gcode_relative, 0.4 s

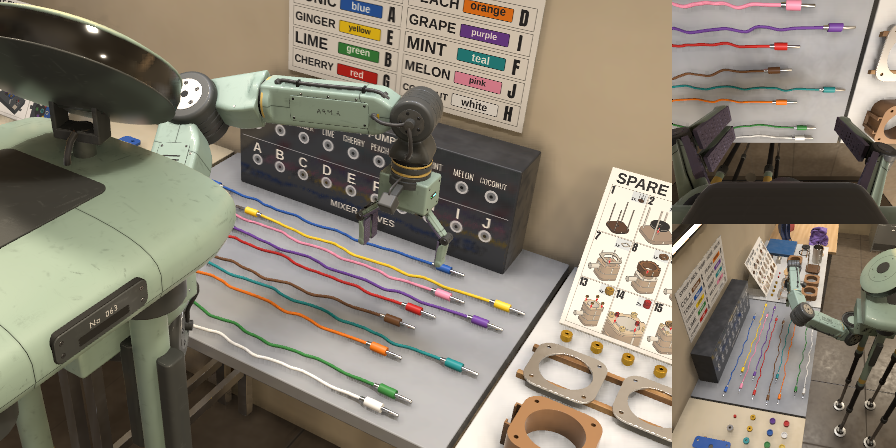R 598 -216 191, 0 0 -100, 0 -100 0, 120. Base. Camera -422 -677 923, 74 43 -52, 52 -85 4

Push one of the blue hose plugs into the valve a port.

M100 (base) 7.3 31.7 -0.4
